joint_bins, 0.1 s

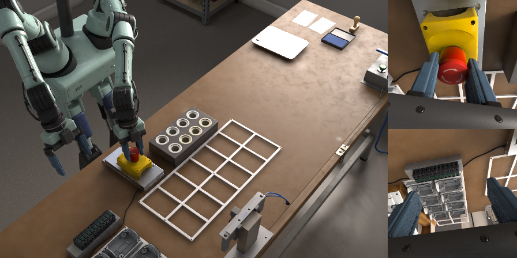R joints 32 19 6 89 -7 39 -29, 461 -441 986, 41 1 -91, -1 100 1, 93. L joints -39 78 1 42 -27 60 32, 489 -225 854, 20 -7 -98, 31 95 -1, 39. Torso joints 338. Camera 1344 -993 2140, -43 55 -71, 77 64 2

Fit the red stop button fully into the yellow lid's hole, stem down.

128 128 128 128 128 128 128 253 128 127 128 130 128 126 129 189 128
